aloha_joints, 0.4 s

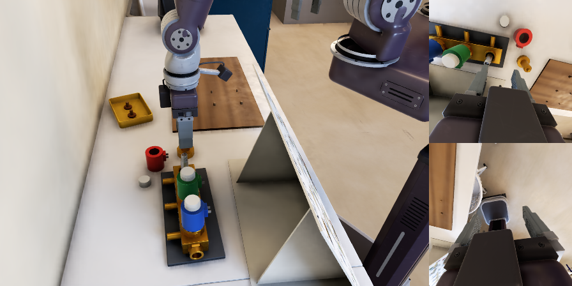R joints -6 23 25 95 0 37 6, 452 -146 217, 0 0 -100, 0 -100 0, 94. L joints 59 25 39 93 0 23 1, 248 502 132, 0 0 -100, 87 -50 0, 54. Torso joints 786. Base. Camera -235 828 571, 59 -51 -63, -64 -77 2
[1.030, 0.442, 0.674, 1.624, 0.001, 0.396, 0.022, 0.57, -0.108, 0.400, 0.442, 1.651, -0.001, 0.650, 0.108, 1.00, 0.786, 0.000, 0.000, 0.000]

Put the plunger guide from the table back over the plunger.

[0.816, 0.483, 0.676, 1.597, 0.009, 0.385, 0.228, 0.58, -0.109, 0.397, 0.443, 1.654, 0.000, 0.648, 0.109, 1.00, 0.786, 0.000, 0.000, 0.000]
